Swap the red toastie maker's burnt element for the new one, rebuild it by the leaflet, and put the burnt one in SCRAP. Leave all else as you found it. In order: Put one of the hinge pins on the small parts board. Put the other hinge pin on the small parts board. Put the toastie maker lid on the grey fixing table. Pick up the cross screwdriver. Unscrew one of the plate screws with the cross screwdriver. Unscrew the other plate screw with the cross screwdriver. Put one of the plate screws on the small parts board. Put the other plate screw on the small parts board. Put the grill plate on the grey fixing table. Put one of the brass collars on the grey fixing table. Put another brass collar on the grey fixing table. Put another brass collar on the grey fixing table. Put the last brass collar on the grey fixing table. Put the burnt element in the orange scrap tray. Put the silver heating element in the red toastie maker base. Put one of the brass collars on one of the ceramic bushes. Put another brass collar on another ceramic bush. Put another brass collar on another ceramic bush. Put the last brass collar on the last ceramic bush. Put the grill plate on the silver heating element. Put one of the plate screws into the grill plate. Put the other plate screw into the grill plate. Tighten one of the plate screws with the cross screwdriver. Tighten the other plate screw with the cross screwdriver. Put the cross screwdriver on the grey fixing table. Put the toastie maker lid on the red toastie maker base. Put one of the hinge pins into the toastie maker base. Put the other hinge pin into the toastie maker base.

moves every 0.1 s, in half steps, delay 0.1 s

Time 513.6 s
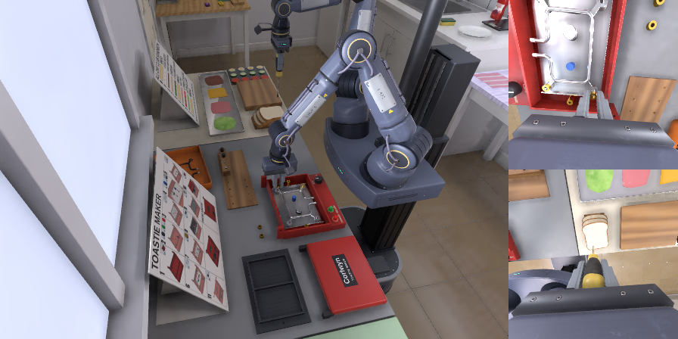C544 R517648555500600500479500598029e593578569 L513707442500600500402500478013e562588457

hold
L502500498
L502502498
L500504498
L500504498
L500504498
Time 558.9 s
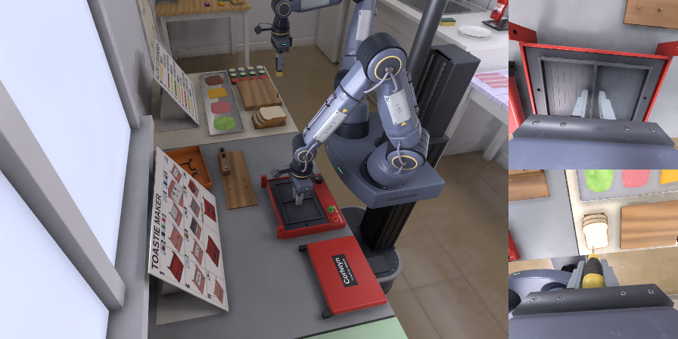C544 R517648555500600500479500598029e593578569 L530707426500600500478500598020e568580425

hold
hold
L502500500
hold
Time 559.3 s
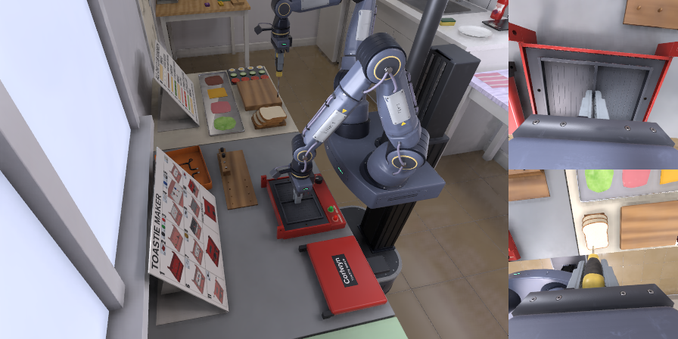C544 R517648555500600500479500598029e593578569 L529707426500600500478501598005e568580426

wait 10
L502500500500500500515
hold
hold
hold
hold
hold
hold
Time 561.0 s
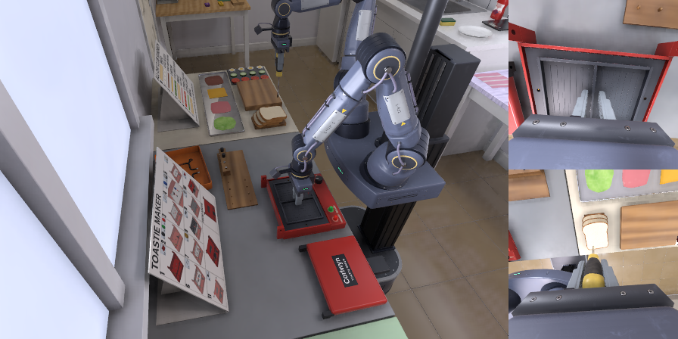C544 R517648555500600500479500598029e593578569 L529707426500600500478501598020e568581426

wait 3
L502492498
L502484498
L502468498
L502454500
L491446507502496502500
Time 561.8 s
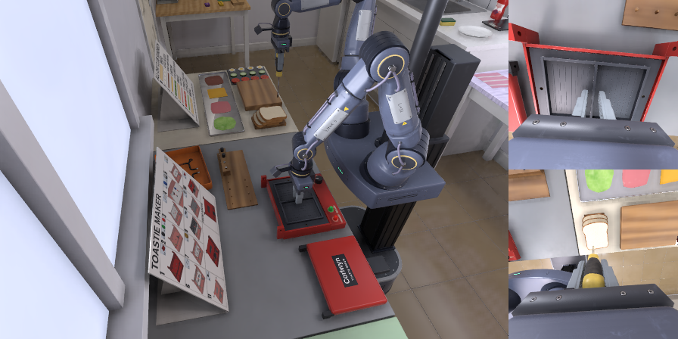C544 R517648555500600500479500598029e593578569 L529703426500600500478500598020e573578425

L480450513502492502500
L471466520500480500500
L464480525500470498500
L455492532500462498500
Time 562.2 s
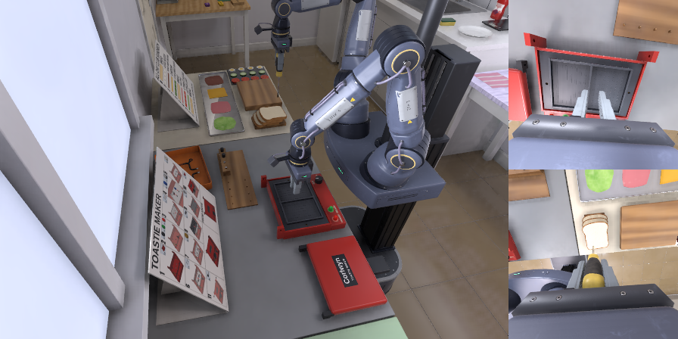C544 R517648555500600500479500598029e593578569 L525694429500600500469500595020e575576427

L449496535500462500500
L448498537500462502500
L446498537500462502500
L446498537500462500500
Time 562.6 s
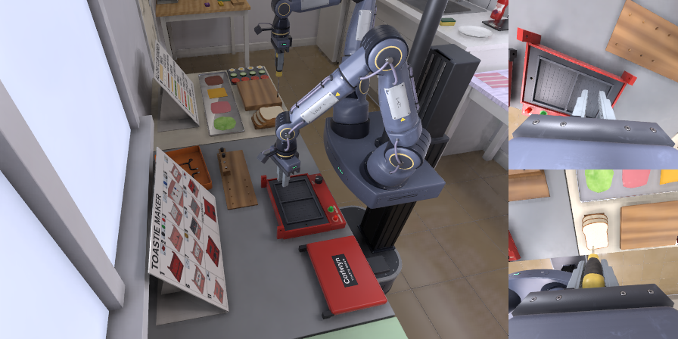C544 R517648555500600500479500598029e593578569 L514694436500600500444500583020e568580436

L447498535500462500500
L445498535500462500500
L444498537502462502500
L449498535502464502500
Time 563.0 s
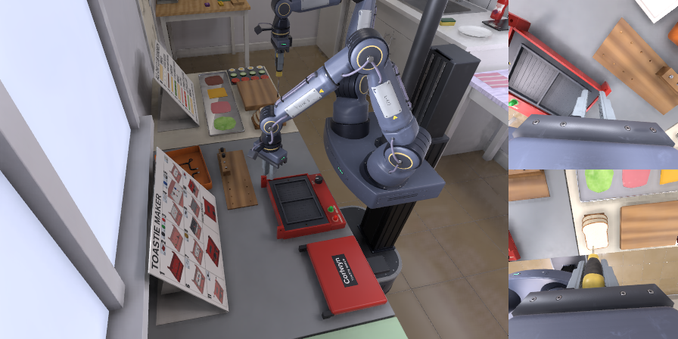C544 R517648555500600500479500598029e593578569 L502694444501600499424501565020e561585444

L449498535500462500500
L449498535500462500500
L449498535500462500500
L449498533500464502500
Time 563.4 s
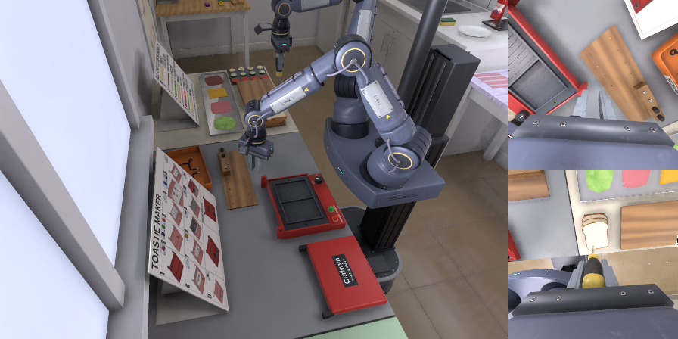C544 R517648555500600500479500598029e593578569 L491693452500600500409501542020e555591452

L449500535500464502500
L449502535502462502500
L447502535502462500500
L449502535500462500500
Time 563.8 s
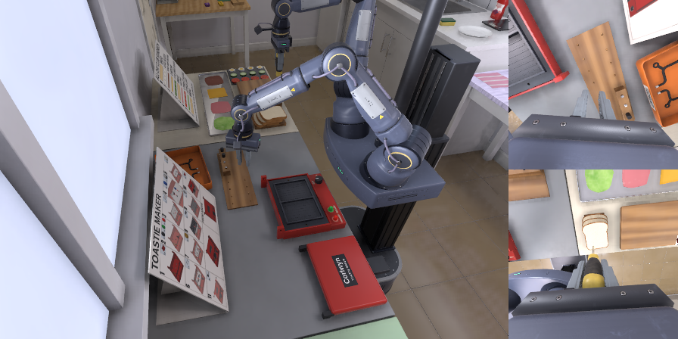C544 R517648555500600500479500598029e593578569 L480694459500600500401500516020e549600458

L450500538500462500500
L453502534502462502500
L456508526502464502500
L462522525500472500500
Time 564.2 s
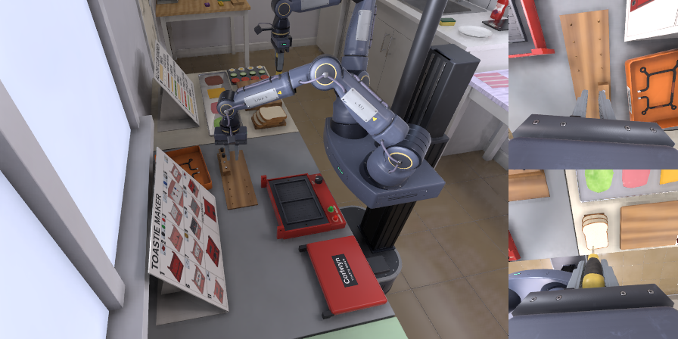C544 R517648555500600500479500598029e593578569 L470694466500600500401500489020e543610462

L471534522500482500500
L484544512
L494546503
L500536498
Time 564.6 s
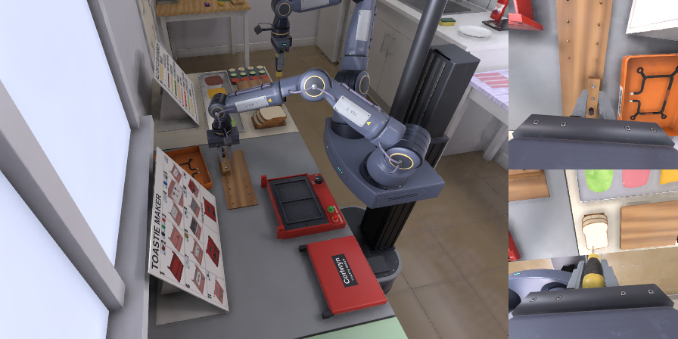C544 R517648555500600500479500598029e593578570 L464702470501600500402501478020e538619463

L502524498
hold
hold
hold
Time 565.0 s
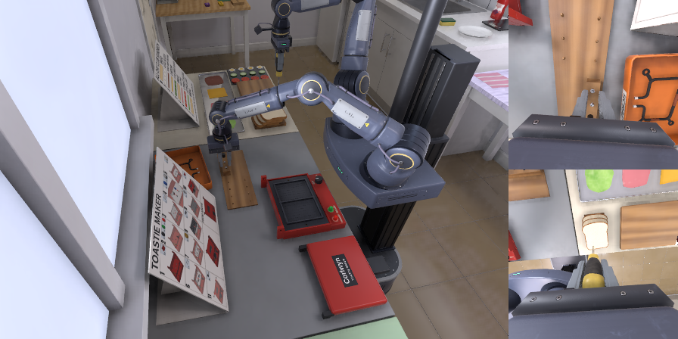C544 R517648555500600500479500598029e593578570 L464706470500600500402500478020e538621463

L502498498
hold
hold
L503498496
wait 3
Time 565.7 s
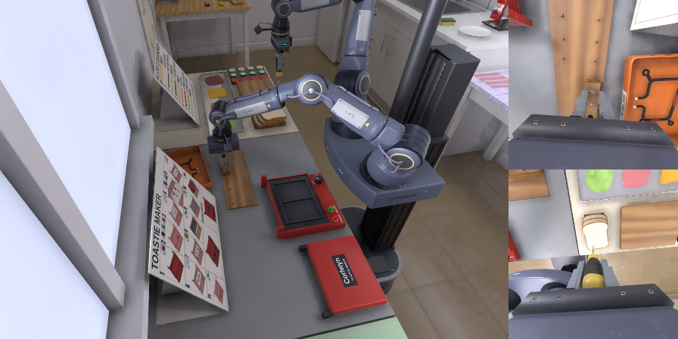C544 R517648555500600500479500598029e593578569 L464706470500600500402500479020e538620463

hold
L502500498
L504504499
L505506497
L505504497
L505504497
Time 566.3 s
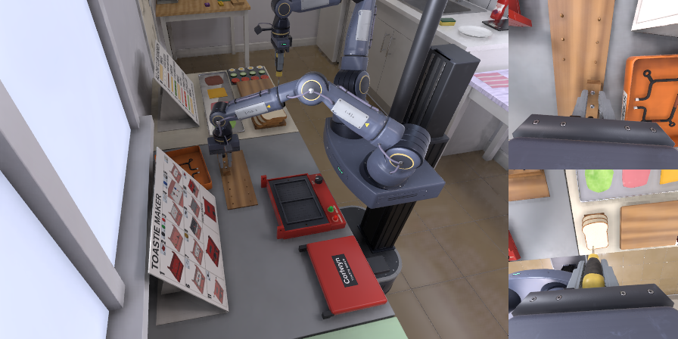C544 R517648555500600500479500598029e593578569 L464707469500600500402500479020e538621463

L505504497
L502506498
L502506498
L502506498
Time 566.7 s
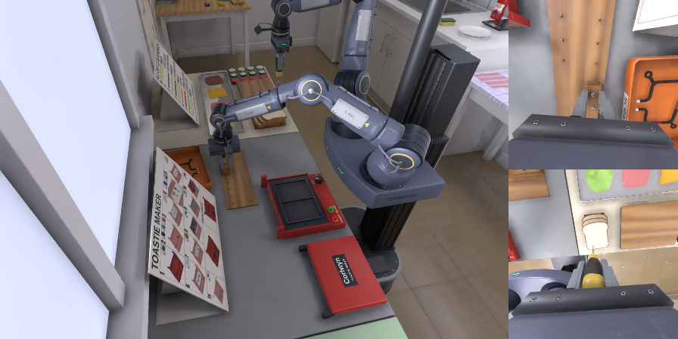C544 R517648555500600500479500598029e593578569 L464709469500600500402500479020e537621463

L503504496
L502502498
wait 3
L502500498500500500493
hold
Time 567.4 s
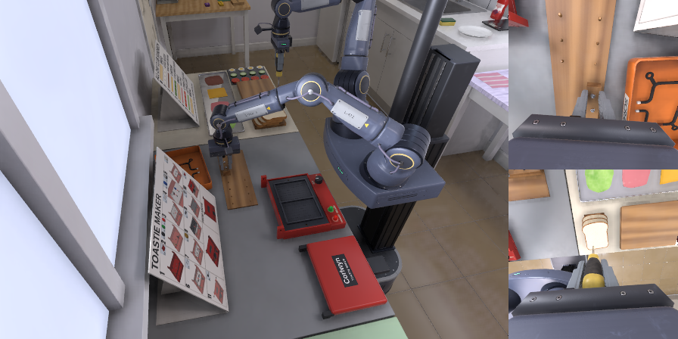C544 R517648555500600500479500598029e593578569 L464710469500600500402500478020e537621463

hold
L504500499500498500494
L504500499500498500495
L502500498500500500500
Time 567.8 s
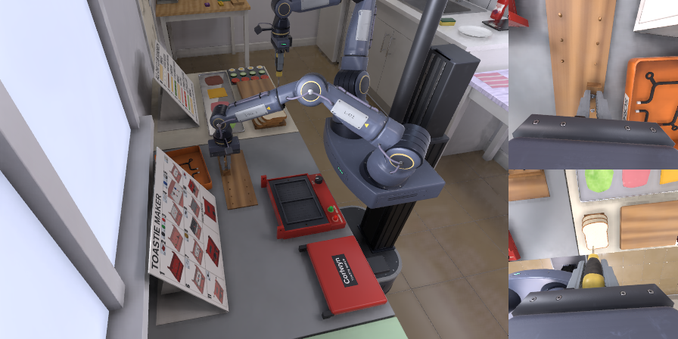C544 R517648555500600500479500598029e593578569 L465710469500600500403500478008e537621463

L502500498500500500497
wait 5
L502494498
L502484498
L502466500
